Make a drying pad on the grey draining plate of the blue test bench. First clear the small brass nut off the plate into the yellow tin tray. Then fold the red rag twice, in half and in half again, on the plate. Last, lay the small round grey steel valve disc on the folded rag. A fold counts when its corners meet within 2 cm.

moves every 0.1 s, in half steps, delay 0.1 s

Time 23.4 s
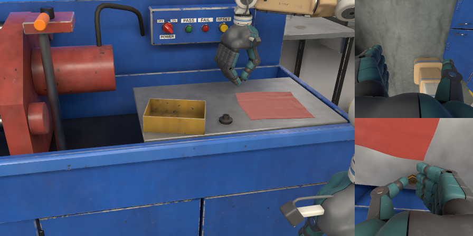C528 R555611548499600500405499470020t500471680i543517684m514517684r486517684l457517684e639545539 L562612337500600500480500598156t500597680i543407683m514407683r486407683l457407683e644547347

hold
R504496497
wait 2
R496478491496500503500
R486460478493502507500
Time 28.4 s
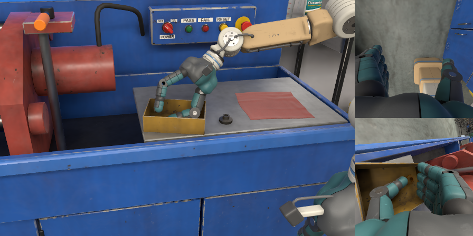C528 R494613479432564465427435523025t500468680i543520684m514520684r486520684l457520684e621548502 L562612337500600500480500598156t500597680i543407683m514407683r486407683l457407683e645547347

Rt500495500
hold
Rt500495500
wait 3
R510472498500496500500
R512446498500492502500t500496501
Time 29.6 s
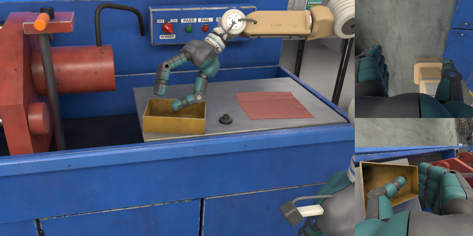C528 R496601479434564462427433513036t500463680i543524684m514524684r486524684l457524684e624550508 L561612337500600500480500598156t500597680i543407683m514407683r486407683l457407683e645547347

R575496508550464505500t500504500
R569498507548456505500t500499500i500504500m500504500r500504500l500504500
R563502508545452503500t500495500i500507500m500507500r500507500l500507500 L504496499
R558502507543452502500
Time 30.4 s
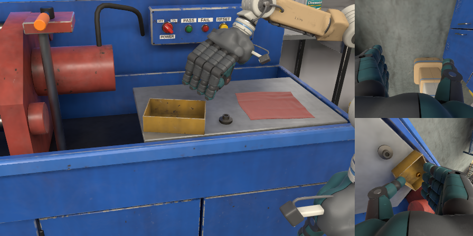C528 R523597483449582474455449426046t500463680i543535684m514535684r486535684l457535684e637560517 L562612337500600500481500598156t500597680i543407683m514407683r486407683l457407683e645547347

R546500505532452498500
R544500506530452498500
R542498504528452499500
R544500504528452497500
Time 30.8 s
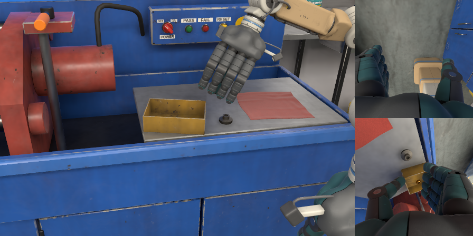C528 R532598485457588478486470406047t500462680i543535684m514535684r486535684l457535684e639561518 L562612337500600500480500598156t500597680i543407683m514407683r486407683l457407683e645547347

R544500504527452495500
R544500504526452495500
R544500504524450495500
R546500505524448495500
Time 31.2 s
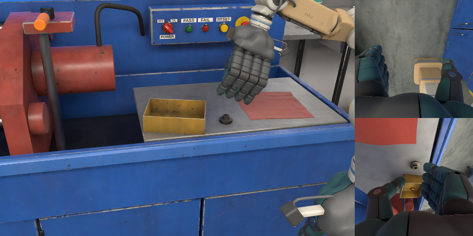C528 R541599486465592482517488402047t500462680i543535684m514535684r486535684l457535684e641562519 L562612337500600500480500598156t500597680i543407683m514407683r486407683l457407683e645547347

R548500507524446495500
R548500507523444493500
R550500505523442491500
R554502504520440490500
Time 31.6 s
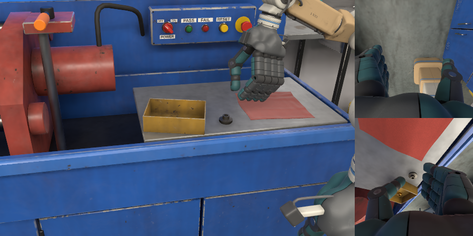C528 R551599488474596487554503416047t500462680i543535684m514535684r486535684l457535684e643563520 L562612337500600500480500598156t500597680i543407683m514407683r486407683l457407683e644547347

R556504505518440490500
R558508507518440488500
R563514508516438487500
R565522510514438487500
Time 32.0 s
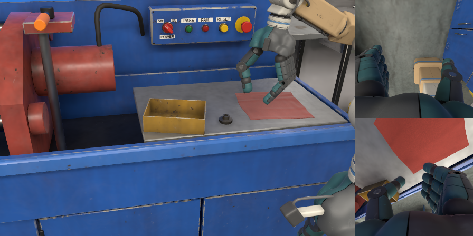C528 R562601490485599493586509450047t500462680i543535684m514535684r486535684l457535684e646565520 L562612337500600500480500598156t500597680i543407683m514407683r486407683l457407683e644547347

R565534510510440490500
R563540508506446491500
R554540508505462493500
R542534506503480495500
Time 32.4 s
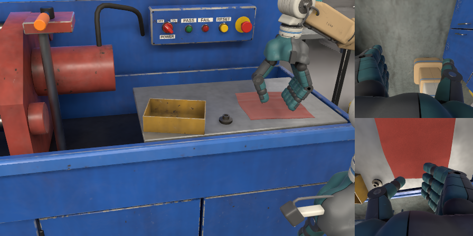C528 R578609493496600497600504500047t500462680i543535684m514535684r486535684l457535684e654570520 L562612337500600500480500598156t500597680i543407683m514407683r486407683l457407683e644547347

R523518502501492496500
hold
hold
hold
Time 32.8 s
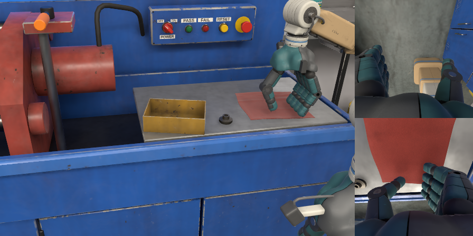C528 R583614494499600499599501510047t500462680i543535684m514535684r486535684l457535684e659573520 L562611337500600500480500598156t500597680i543407683m514407683r486407683l457407683e644547347

hold
R502498500
R498500500
hold
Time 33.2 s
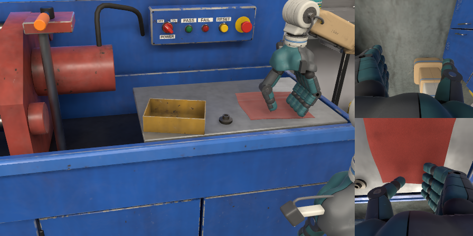C528 R583614494499600499600501510047t500462680i543535684m514535684r486535684l457535684e659572520 L562611337500600500480500598156t500597680i543407683m514407683r486407683l457407683e644547347

hold
hold
hold
R504500499
R504504499502500500500
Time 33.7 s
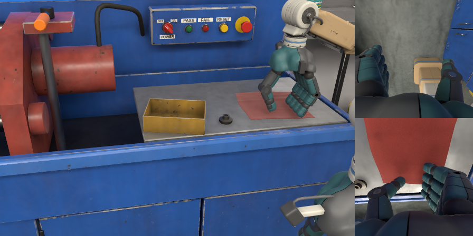C528 R582614494499600499600501510047t500462680i543535684m514535684r486535684l457535684e659572519 L562611337500600500480500598156t500597680i543407683m514407683r486407683l457407683e644547347

R504506499
R502508500
R502508500
R504508499502500500500
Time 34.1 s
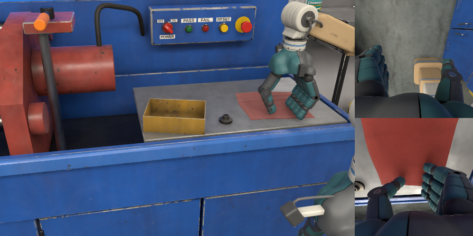C528 R583616494500600499600501510047t500462680i543535684m514535684r486535684l457535684e659573518 L562612337500600500480500598156t500597680i543407683m514407683r486407683l457407683e644547347

R504506497
R502496500500500500500
R502496500
hold
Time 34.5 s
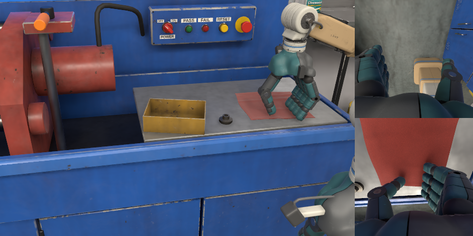C528 R583617494500600500600500510047t500462680i543535684m514535684r486535684l457535684e659573518 L562612337500600500480500598156t500597680i543407683m514407683r486407683l457407683e644547347

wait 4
R504498499
R504502499
hold
R504504497
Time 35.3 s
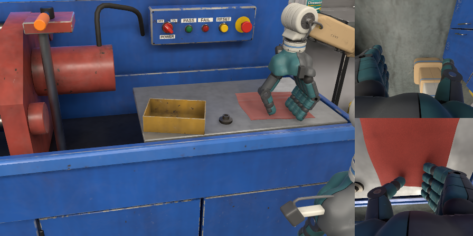C528 R583617494499600500600501510047t500462680i543535684m514535684r486535684l457535684e659573518 L562611337500600500480500598156t500597680i543407683m514407683r486407683l457407683e644547347

hold
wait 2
Rt500505500i500495500m500495500r500495500l500495500
hold
Ri500495500m500495500r500495500l500495500
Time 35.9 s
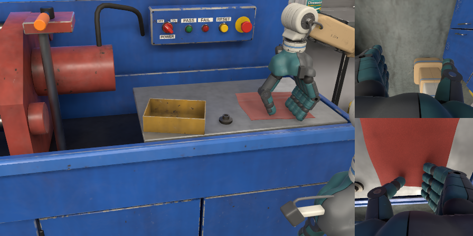C528 R583617494500600500600500510046t500462680i543534683m514534683r486534683l457534683e659574517 L562612337500600500480500598156t500597680i543407683m514407683r486407683l457407683e644547347

Rt500505500i500495500m500495500r500495500l500495500
R504502501t500505500i500495500m500495500r500495500l500495500
Ri500495500m500495500r500495500l500495500
R502504502t500504500i500495500m500495500r500495500l500495500
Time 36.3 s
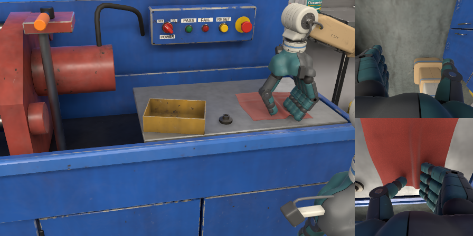C528 R583617494499600500600501510034t500467680i543527683m514527683r486527683l457527683e659574517 L562612337500600500480500598156t500597680i543407683m514407683r486407683l457407683e644547347

Rt500504500i500496500m500496500r500496500l500496500
Rt500504500i500496500m500496500r500496500l500496500
Rt500504500i500496500m500496500r500496500l500496500
Rt500504500i500496500m500496500r500496500l500496500
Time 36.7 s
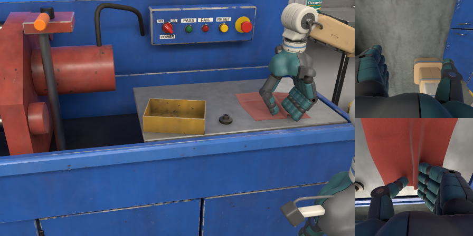C528 R583617494499600500600501510025t500471680i543522683m514522683r486522683l457522683e659574517 L562612337500600500480500598156t500597680i543407683m514407683r486407683l457407683e644547347

Ri500496500m500496500r500496500l500496500
Rt500503501i500496501m500496501r500496501l500496501
Rt500503501i500496501m500496501r500496501l500496501
Rt500503500i500496500m500496500r500496500l500496500
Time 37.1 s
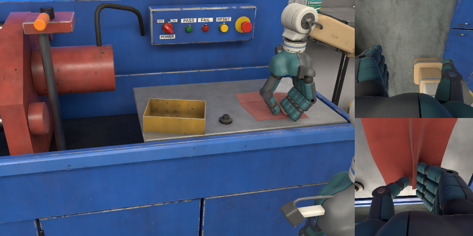C528 R582617494499600500600501510018t500474680i543518683m514518683r486518683l457518683e659574518 L562612337500600500480500598156t500597680i543407683m514407683r486407683l457407683e644547347

Rt500504500i500495500m500495500r500495500l500495500
Rt500504500i500495500m500495500r500495500l500495500
Rt500504500i500495500m500495500r500495500l500495500
Rt500504500i500495500m500495500r500495500l500495500
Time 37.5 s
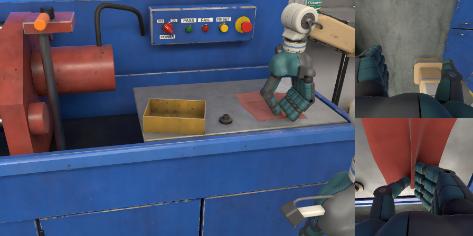C528 R582617494499600500600501510008t500478680i543512683m514512683r486512683l457512683e659573518 L562612337500600500480500598156t500597680i543407683m514407683r486407683l457407683e644547347

Rt500504500i500495500m500495500r500495500l500495500
Ri500496500m500496500r500496500l500496500
Rt500499500i500499500m500499500r500499500l500499500
Rt500507498i500497499m500497499r500497499l500497499
